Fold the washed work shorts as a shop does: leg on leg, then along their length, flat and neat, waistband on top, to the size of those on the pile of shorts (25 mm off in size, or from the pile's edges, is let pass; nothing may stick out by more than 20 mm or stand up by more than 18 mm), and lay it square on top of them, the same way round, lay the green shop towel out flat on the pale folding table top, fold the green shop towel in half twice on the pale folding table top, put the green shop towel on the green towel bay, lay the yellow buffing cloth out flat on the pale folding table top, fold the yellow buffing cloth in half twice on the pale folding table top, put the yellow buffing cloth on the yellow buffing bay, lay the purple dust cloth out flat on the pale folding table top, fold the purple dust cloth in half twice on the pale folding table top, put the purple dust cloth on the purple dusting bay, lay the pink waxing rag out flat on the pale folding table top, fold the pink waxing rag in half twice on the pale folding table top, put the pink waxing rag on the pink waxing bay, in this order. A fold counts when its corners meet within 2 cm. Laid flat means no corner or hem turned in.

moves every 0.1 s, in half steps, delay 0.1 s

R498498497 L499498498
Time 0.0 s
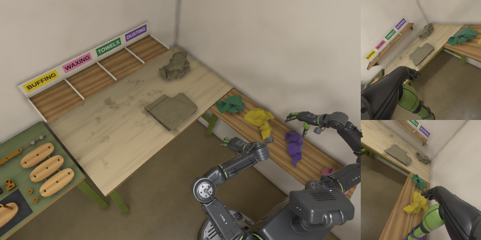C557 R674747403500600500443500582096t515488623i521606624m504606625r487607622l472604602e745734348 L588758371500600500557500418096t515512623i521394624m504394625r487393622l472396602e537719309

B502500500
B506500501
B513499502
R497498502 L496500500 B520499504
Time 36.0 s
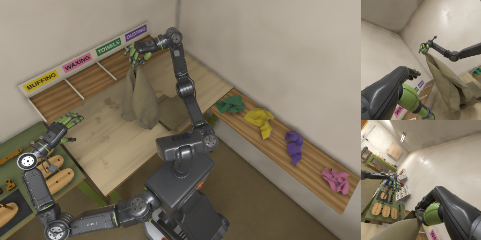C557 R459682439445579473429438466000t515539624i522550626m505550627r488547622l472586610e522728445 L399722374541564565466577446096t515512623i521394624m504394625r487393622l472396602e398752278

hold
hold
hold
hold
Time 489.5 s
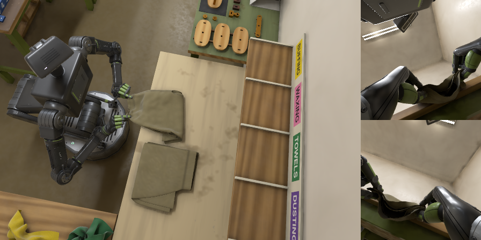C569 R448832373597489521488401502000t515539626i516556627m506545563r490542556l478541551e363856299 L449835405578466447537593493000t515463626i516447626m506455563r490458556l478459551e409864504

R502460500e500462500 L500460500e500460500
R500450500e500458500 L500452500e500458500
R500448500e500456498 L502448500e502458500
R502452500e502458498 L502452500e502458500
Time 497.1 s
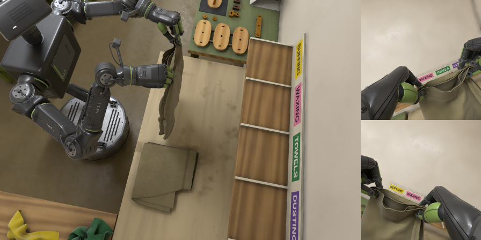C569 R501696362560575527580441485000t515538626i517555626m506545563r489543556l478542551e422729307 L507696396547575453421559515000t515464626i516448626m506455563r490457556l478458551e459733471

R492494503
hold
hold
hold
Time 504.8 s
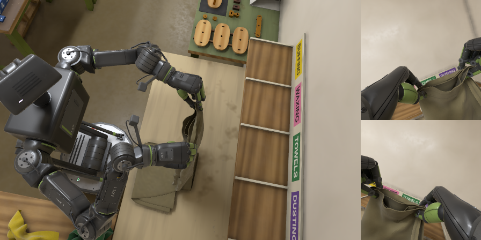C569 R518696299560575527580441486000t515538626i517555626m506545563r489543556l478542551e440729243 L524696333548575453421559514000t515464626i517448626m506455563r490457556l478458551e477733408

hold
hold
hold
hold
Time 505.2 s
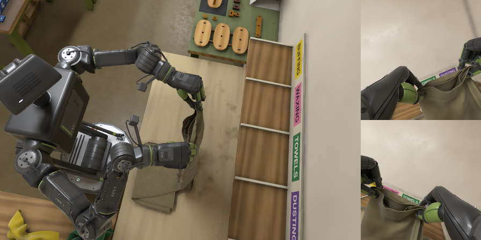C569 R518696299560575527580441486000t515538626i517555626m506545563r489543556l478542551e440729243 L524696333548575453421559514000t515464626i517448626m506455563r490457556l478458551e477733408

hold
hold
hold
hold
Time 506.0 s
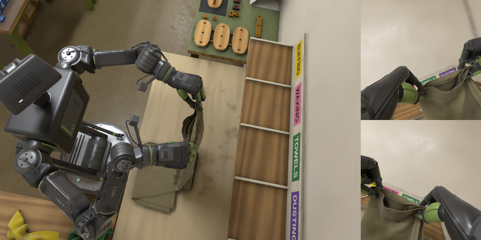C569 R518696299560575527580441486000t515538626i517555626m506545563r489543556l478542551e440729243 L524696333548575453421559514000t515464626i517448626m506455563r490457556l478458551e477733408

hold
hold
hold
hold
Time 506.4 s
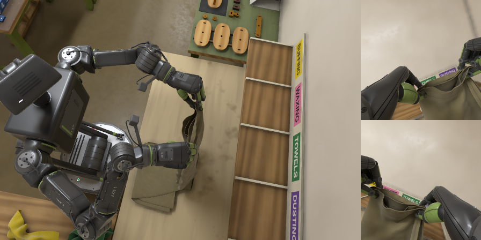C569 R518696299560575527580441486000t515538626i517555626m506545563r489543556l478542551e440729243 L524696333548575453421559514000t515464626i517448626m506455563r490457556l478458551e477733408

hold
hold
hold
hold
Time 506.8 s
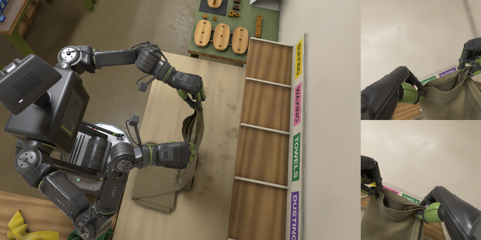C569 R518696299560575527580441486000t515538626i517555626m506545563r489543556l478542551e440729243 L524696333548575453421559514000t515464626i517448626m506455563r490457556l478458551e477733408

hold
hold
hold
hold
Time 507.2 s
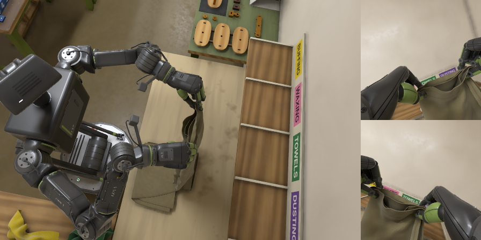C569 R518696299560575527580441486000t515538626i517555626m506545563r489543556l478542551e440729243 L524696333548575453421559514000t515464626i517448626m506455563r490457556l478458551e477733408

hold
hold
hold
hold
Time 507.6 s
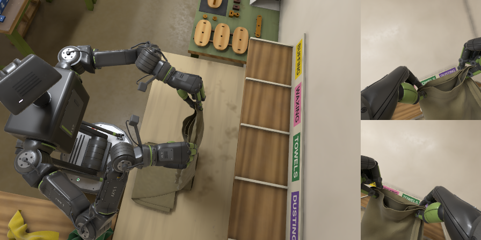C569 R518696299560575527580441486000t515538626i517555626m506545563r489543556l478542551e440729243 L524696333548575453421559514000t515464626i517448626m506455563r490457556l478458551e477733408

R500498498500498502500 L500498498500500502500
R503500492500496506500 L502498494502500506500
R505500486501496508500 L505500488501500508500
R507502482501494510500 L507502482501500510500
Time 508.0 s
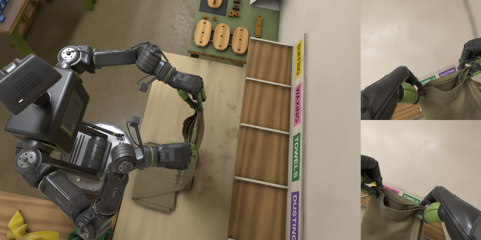C569 R519697298558576528581443487000t515538626i517555626m506545563r489543556l478542551e440729243 L525696332546576454419558514000t515464626i517448626m506455563r490457556l478458551e477733406

R509502481499492512500 L509504479503500512500
R512502477499492514500 L512502477503500514500
R512502477501492514500 L512502477503500514500
R511502479501492514500 L513504479503500514500
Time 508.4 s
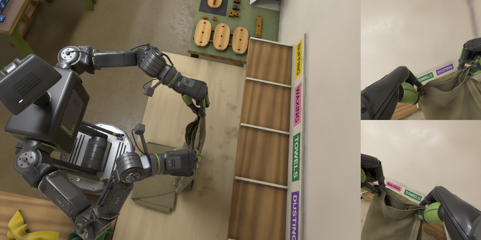C569 R521698293549581531587451491000t515538626i517555626m506545563r489543556l478542551e440728243 L527697327539581455415550515000t515464626i517448626m506455563r490457556l478458551e477729401

R511502481501492514500 L511502481501500514500
R511502481501492514500 L511502481501500514500
R511502481499492514500 L509500481503500514500
R511500481499492514500 L509502481503500514500
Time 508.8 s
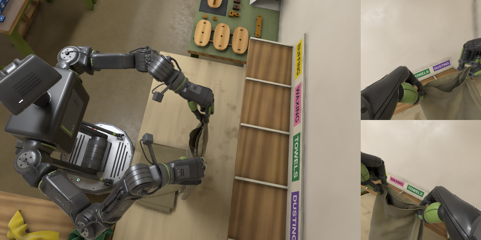C569 R524700288537586535592462497000t515538626i517555626m506545563r489543556l478542551e441724245 L531699322528586457409538517000t515464626i517448626m506455563r490457556l478458551e476724393

R511502479501492514500 L509502481501500514500
R509504479501492514500 L511502481501500514500
R511504479499492514500 L511500481503500512500
R511504481499492514500 L509502481503500512500
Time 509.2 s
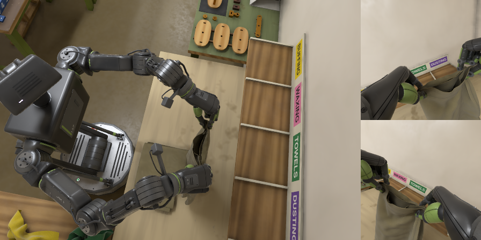C569 R527701283526589537596471502000t515538626i517555626m506545563r489543556l478542551e442722248 L533700317519589458406528517000t514464626i517448626m506455563r490457556l478458551e474720388

R509504483501492514500 L509502483501500512500
R505504484501492512500 L509500487501500512500e482466473
R503500488499494508500 L507500490501500508500
R502498494500496506500 L504500494502498506500
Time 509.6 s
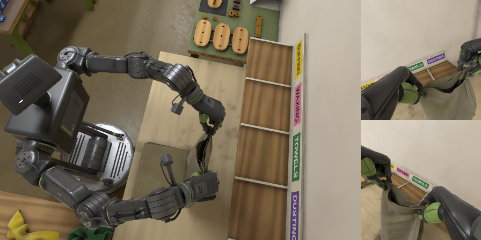C569 R529703279514591539598481508000t515538626i517555626m506545563r489543556l478542551e444716253 L535701313510591460403519518000t514464626i517448626m506455563r490457556l478458551e471713381

L500500498
hold
R498496502
hold
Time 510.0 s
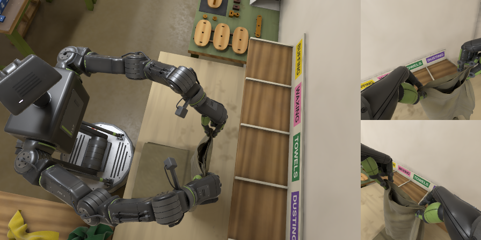C569 R529703278511591539598484510000t515538626i517555626m506545563r489543556l478542551e444714255 L536701311508592461403516518000t514464626i517448626m506455563r490457556l478458551e469711379

hold
hold
hold
R496496504
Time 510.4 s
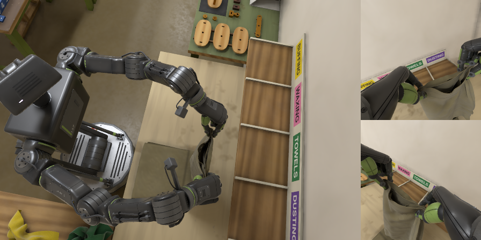C569 R530703277511591539598484510000t515538626i517555626m506545563r489543556l478542551e444713255 L536701312508592461403516517000t514464626i517448626m506455563r490457556l478458551e469711379

R496496506
hold
R496498504
hold
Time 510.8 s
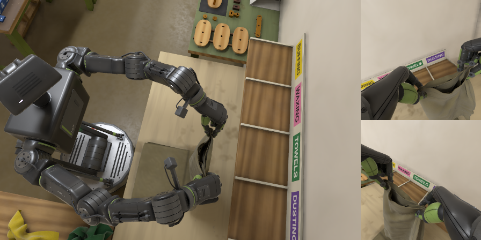C569 R530703278511591539598484510000t515538626i517555626m506545563r489543556l478542551e444713255 L536701312508592461403516517000t514464626i517448626m506455563r490457556l478458551e469711379

hold
hold
hold
hold
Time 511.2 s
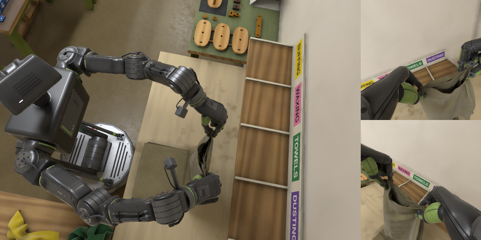C569 R530703278511591539598484510000t515538626i517555626m506545563r489543556l478542551e444714255 L536701312508592461403516517000t514464626i517448626m506455563r490457556l478458551e469711379

hold
hold
hold
hold
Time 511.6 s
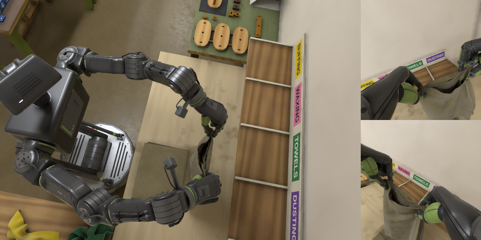C569 R530703278511591539598484510000t515538626i517555626m506545563r489543556l478542551e444714255 L536701312508592461403516517000t514464626i517448626m506455563r490457556l478458551e469711379

hold
hold
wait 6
R494502506 L494502506e503500512
R490506505 L489508507
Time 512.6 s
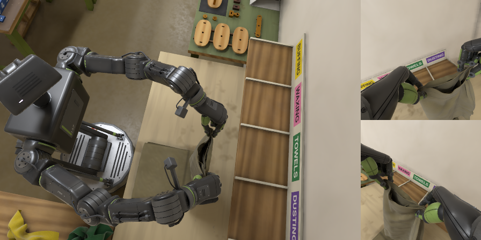C569 R530703278511591539598484510000t515538626i517555626m506545563r489543556l478542551e444714255 L536701312508592461403516517000t514464626i517448626m506455563r490457556l478458551e469711379

R486510505500502500500 L485514511
R482512507500504502500 L481518511498502500500e514520527
R477514509 L477520511
R473514508500502500500 L475522512
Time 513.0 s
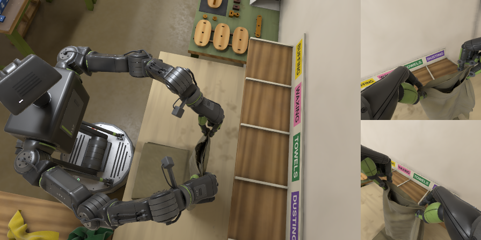C569 R527706278511591539598484508000t515538626i517555626m506545563r489543556l478542551e444718251 L534704313508591460403516518000t514464626i517448626m506455563r490457556l478458551e472714384

R471514508500502500500 L471520512500500502500
R473516508500504500500 L471520512
R471516510500504502500e487518477 L471518512
R469514510500504502500 L473514512500502502500
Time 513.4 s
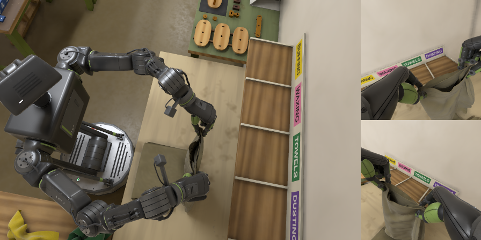C569 R522710280512592538599484506000t515538626i517555626m506545563r489543556l478542551e442724246 L528709314508591460403516518000t514464626i517448626m506455563r490457556l478458551e474720390

R469512512500504504500 L471512512500502504500
R471510514500504504500 L469508514
R471510514500504502500 L469510516502500502500
R471510514500504502500 L469512516502500504500e502504524
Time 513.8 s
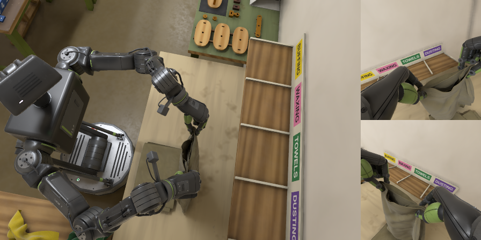C569 R516713282512592538599486503000t515538626i517555626m506545563r489543556l478542551e439728241 L522713317506591460403515518000t514464626i517448626m506455563r490457556l478458551e476724394

R469510514500504504500 L469512516e502496532
R469510516500504504500 L469510516500500502500
R469510514500504502500 L471510514500500502500
R471510514500506502500 L471510514502500504500
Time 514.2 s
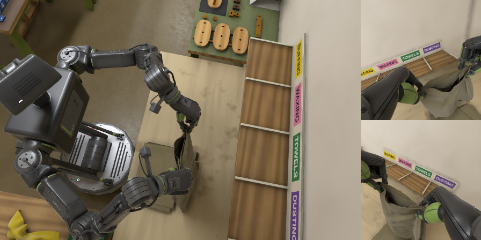C569 R510716284511592537599488499000t515538626i517555626m506545563r489543556l478542551e436730238 L516716319505592460402513518000t514464626i517448626m506455563r490457556l478458551e476725400

R469510514500506504500 L471510514
R469510516500504504500 L471510514500500504500
R471508516500504502500 L473510514
R475508514500504502500 L475508512
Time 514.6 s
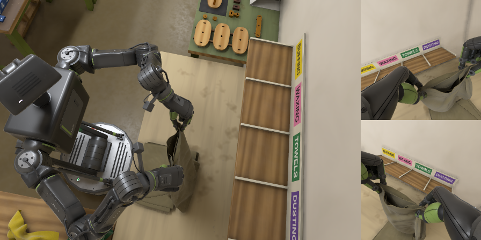C569 R504719287511592537599490495000t515538626i517555626m506545563r489543556l478542551e434733236 L510718322503592461402510518000t514464626i517448626m506455563r490457556l478458551e477727403

R481506509500504502500 L479506509502502502500
R486506505 L484504507
R492502503500500502500
R496498504 L496498504
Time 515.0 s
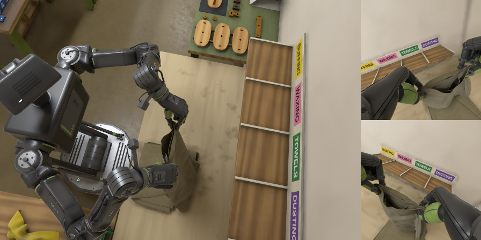C569 R500721288511593536599491492000t515538626i517555626m506545563r489543556l478542551e433734234 L506720323501592461402509519000t514464626i517448626m506455563r490457556l478458551e477729404

hold
hold
hold
hold
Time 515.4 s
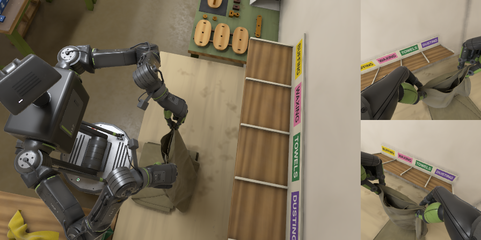C569 R500721289511593536599491493000t515538626i517555626m506545563r489543556l478542551e433734235 L506721324501592461402509519000t514464626i517448626m506455563r490457556l478458551e477729405

hold
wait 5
R492498503 L492498503
R484498505500502500500 L484498505
R478496505 L478498507
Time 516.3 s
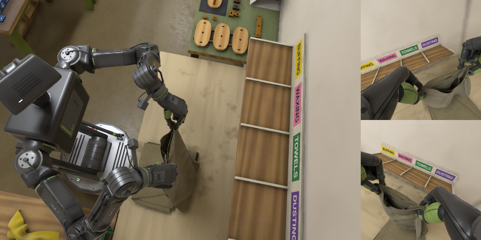C569 R499721289511593536599491493000t515538626i517555626m506545563r489543556l478542551e433734234 L505721324501592461402509519000t514464626i517448626m506455563r490457556l478458551e477729405

R472496506500502500500 L474498506500500502500
R469496508 L471500508e499496508
R467496510502502502500 L469500510e497486518
R465498510502502502500 L469498510e494478524
